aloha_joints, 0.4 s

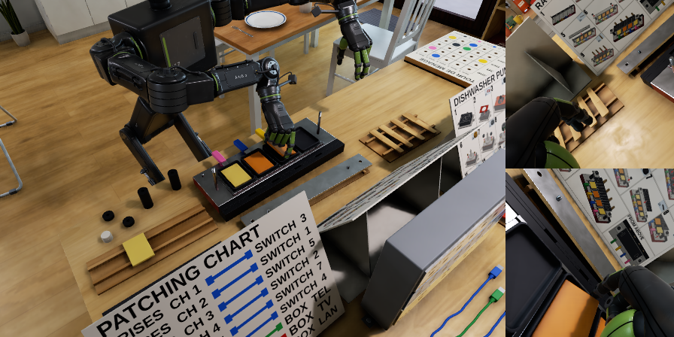R joints 97 11 -103 94 61 -97 90, 507 -39 66, -8 -28 -96, 98 -22 -1, 50, tips 15 2 125, 15 90 126, 6 45 62, -10 43 56, -22 42 51. L joints 91 65 -75 97 86 -69 10, 533 308 174, 0 0 -100, -92 40 0, 88, tips 15 5 124, 24 -98 125, 6 -99 125, -10 -40 66, -21 -39 59. Torso joints 405. Base. Camera 980 -653 767, -48 51 -71, 76 65 -5
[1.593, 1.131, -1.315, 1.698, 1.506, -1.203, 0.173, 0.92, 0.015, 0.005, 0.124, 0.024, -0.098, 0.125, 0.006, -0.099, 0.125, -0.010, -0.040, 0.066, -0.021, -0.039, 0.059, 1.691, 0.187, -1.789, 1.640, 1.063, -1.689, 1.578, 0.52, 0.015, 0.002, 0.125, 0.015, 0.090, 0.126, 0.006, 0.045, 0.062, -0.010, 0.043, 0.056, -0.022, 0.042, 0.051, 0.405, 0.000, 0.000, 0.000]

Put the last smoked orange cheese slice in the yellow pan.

[1.593, 1.131, -1.315, 1.698, 1.507, -1.203, 0.172, 0.92, 0.015, 0.005, 0.124, 0.024, -0.098, 0.126, 0.006, -0.098, 0.125, -0.010, -0.040, 0.066, -0.022, -0.039, 0.059, 1.691, 0.185, -1.789, 1.641, 1.063, -1.691, 1.580, 0.57, 0.015, -0.001, 0.125, 0.015, 0.094, 0.126, 0.006, 0.045, 0.062, -0.011, 0.042, 0.056, -0.021, 0.041, 0.051, 0.405, 0.000, 0.000, 0.000]
